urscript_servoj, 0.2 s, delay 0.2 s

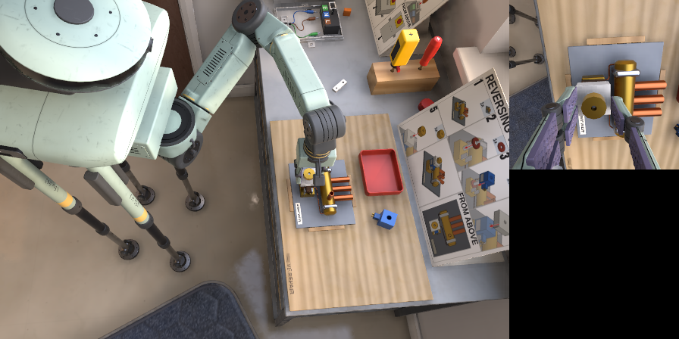R joints -66 112 65 122 58 97 16, 581 -14 103, 1 0 -100, 98 20 1, 42. Torso joints 555. Base. Camera 510 -438 1053, -7 39 -92, 98 17 0
servoj([-1.1558, 1.9611, 1.1411, 2.1210, 1.0193, 1.6931, 0.2860])
rq_move(166)
set_torso([0.555])
set_base([0.000, 0.000, 0.0000])

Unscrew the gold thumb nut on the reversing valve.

servoj([-1.1315, 1.9106, 1.1193, 2.1203, 1.0446, 1.7397, 0.4990])
